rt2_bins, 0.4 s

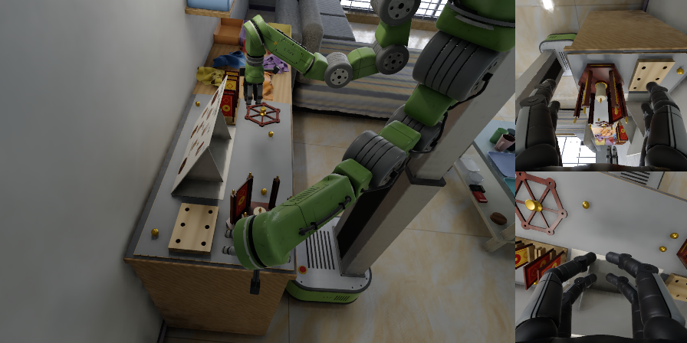R 476 -185 1042, 0 1 -100, -24 97 0, 12, tips 19 -14 146, 18 14 146, -18 14 146, -18 -15 146. L 435 420 1035, -3 -42 -91, 100 -8 0, 126, tips 18 74 147, 18 -74 147, -18 -74 147, -18 74 147. Base. Camera 475 736 1645, -4 -68 -74, -100 -3 8

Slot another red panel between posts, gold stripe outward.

0 132 56 120 128 128 99 230 128 128 128 128 128 128 128 128 128 128 128 128 128 128 128 128 128 128 0 128 128 128 128 128 128 128 128 128 128 128 128 128 128 128
